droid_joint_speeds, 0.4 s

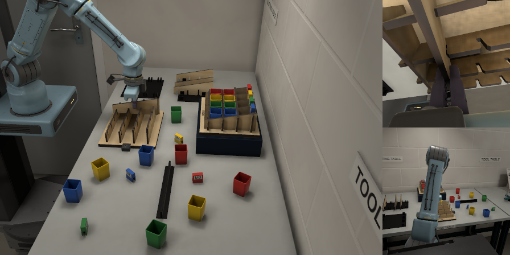R joints 28 31 20 107 -28 52 -14, 530 -116 79, -1 0 -100, -1 -100 0, 5. Torso joints 488. Base. Camera 777 -1248 731, -2 83 -55, 100 4 2

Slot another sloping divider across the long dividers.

[-0.04, 0.09, -0.04, 0.04, 0.00, -0.16, 0.09, 1.00, 0.000, 0.000, 0.000, 0.000]
